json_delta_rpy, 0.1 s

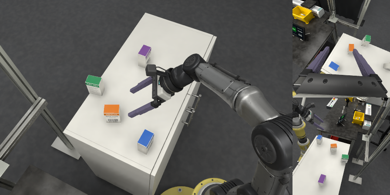R 369 -131 1080, 63 33 -70, 40 -91 -7, 80. Camera 173 192 1755, 21 -46 -86, -90 -43 0

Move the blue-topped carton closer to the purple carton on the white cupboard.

{"arm": {"position": {"x": -9.1, "y": 3.2, "z": -18.9}, "rotation": {"roll": -0.6, "pitch": -1.0, "yaw": -3.3}}}
